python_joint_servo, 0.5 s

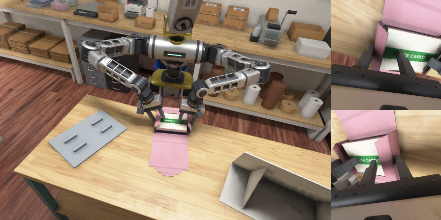R joints 105 36 -108 106 -68 55 60, 416 -36 54, -2 44 -90, 4 -90 -44, 43. L joints 104 38 -105 110 -79 72 -109, 410 100 46, 1 -15 -99, 4 -99 15, 54. Torso joints 348. Base. Camera 1106 27 750, -73 -4 -68, -11 99 7
right.servo_j([1.827, 0.623, -1.888, 1.856, -1.187, 0.955, 1.044])
right.gripper.move(0.043)
left.servo_j([1.813, 0.666, -1.829, 1.915, -1.382, 1.263, -1.896])
left.gripper.move(0.054)
torso.move(0.348)
base.move(0.000, 0.000, 0.000)

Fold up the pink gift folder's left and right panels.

right.servo_j([1.856, 0.610, -1.910, 1.855, -1.173, 0.953, 1.047])
left.servo_j([1.809, 0.658, -1.835, 1.912, -1.386, 1.265, -1.892])
torso.move(0.347)
